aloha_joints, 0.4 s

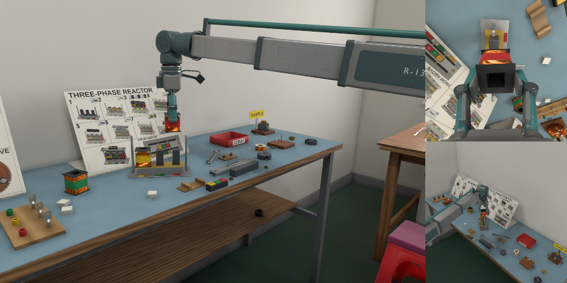R joints -12 96 187 190 0 -95 -47, 864 180 198, 0 0 -100, -86 51 0, 49. Torso joints 655. Base. Camera 43 772 384, 70 -66 -26, -68 -73 1
[-0.216, 1.667, 0.187, 0.190, 0.004, -1.664, -0.816, 0.52, 0.655, 0.000, 0.000, 0.000]

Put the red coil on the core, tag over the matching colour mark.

[-0.202, 1.602, 0.182, 0.185, 0.003, -1.599, -0.759, 0.38, 0.655, 0.000, 0.000, 0.000]
